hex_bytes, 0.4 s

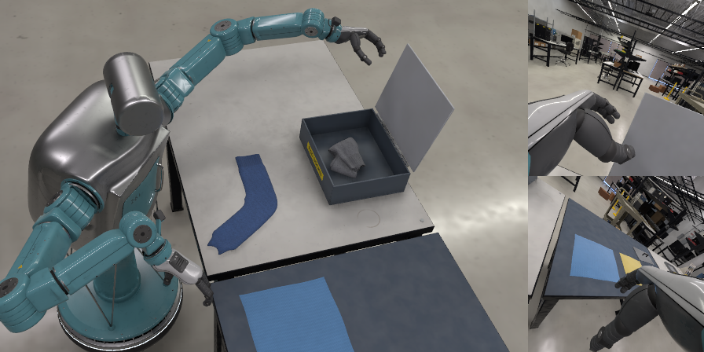R -103 1225 720, 0 100 0, 92 0 -39, 93, tips 15 -7 124, 22 101 125, 4 101 125. L 417 1100 1497, 65 47 -60, -69 2 -73, 55, tips 15 -12 125, 21 -81 126, 4 -82 126. Base. Camera 1379, 5 75 66, 100 -6 0

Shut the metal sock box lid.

8008008008008008000798008008008008008008008008008E96B882785A93A75A86B7FA7C27F98068277FA8008227FA800800800
